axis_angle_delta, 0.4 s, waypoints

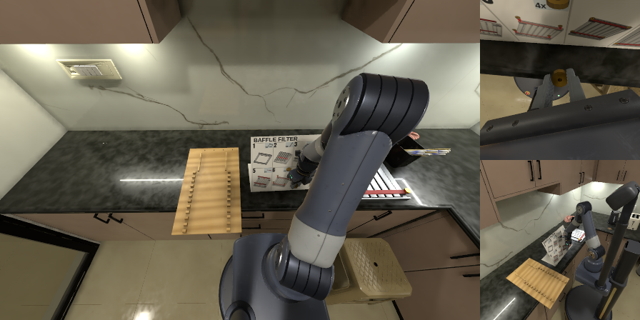R 396 -110 119, 0 0 -100, 40 -92 0, 24. Base. Head 0 52. Camera 16 155 786, 62 0 -78, 0 -100 0

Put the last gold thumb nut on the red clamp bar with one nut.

position: 0.0 -0.2 0.0; rotation: 0.95 -0.18 0.24 0.1; gripper: 0.0
base: 0.4 -9.8 0.2
head: 0.0 -0.1
